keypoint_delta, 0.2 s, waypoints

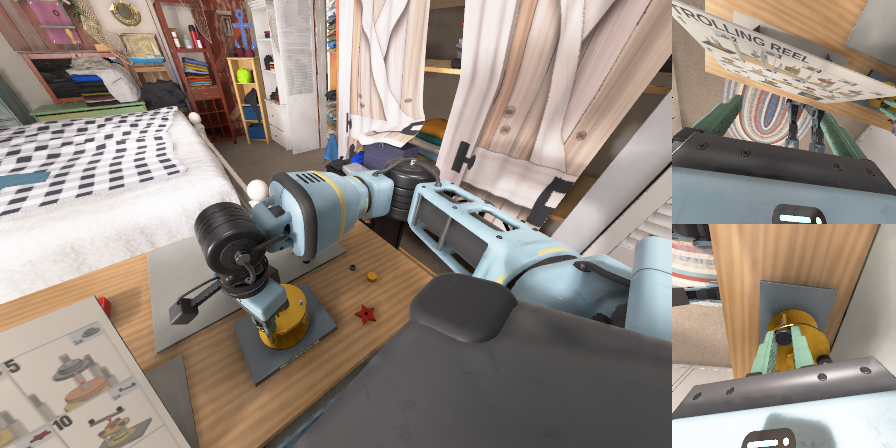R -132 397 206, -1 100 0, -82 -1 57, 21. L -426 166 -32, 0 100 0, 75 0 67, 110. Base. Head -42 39. Camera 504, 0 63 78, 100 0 0

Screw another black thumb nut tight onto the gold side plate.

R500500499481500496519499508 L500500500 B500500500
